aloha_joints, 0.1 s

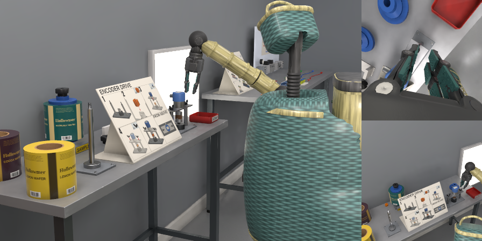R joints 143 87 72 104 97 115 103, 536 -653 187, 15 -3 -99, -99 -7 -15, 24. Torso joints 442. Camera 16 1579 519, 24 -95 -21, -97 -25 0
[2.494, 1.527, 1.258, 1.809, 1.686, 2.015, 1.797, 0.22, 0.442]

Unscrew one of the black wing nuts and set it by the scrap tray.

[2.661, 1.493, 1.035, 1.773, 1.719, 2.006, 1.888, 0.22, 0.441]
